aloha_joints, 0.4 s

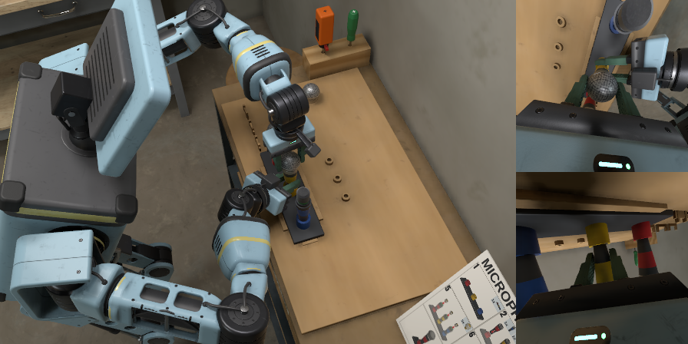R joints 111 26 -105 118 12 -52 84, 522 45 77, 67 58 -46, -65 76 -1, 27. L joints 133 17 -99 86 -74 87 -5, 522 47 158, 0 0 -100, -95 -30 0, 50. Torso joints 406. Base. Camera 430 -739 1291, 1 56 -83, 99 -11 -6
[2.322, 0.297, -1.732, 1.508, -1.293, 1.510, -0.084, 0.46, 1.940, 0.457, -1.838, 2.059, 0.210, -0.903, 1.472, 0.25, 0.406, 0.000, 0.000, 0.000]

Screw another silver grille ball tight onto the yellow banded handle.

[2.290, 0.300, -1.675, 1.509, -1.331, 1.556, -0.901, 0.36, 1.951, 0.457, -1.836, 2.064, 0.218, -0.907, 1.467, 0.16, 0.404, 0.000, 0.000, 0.000]
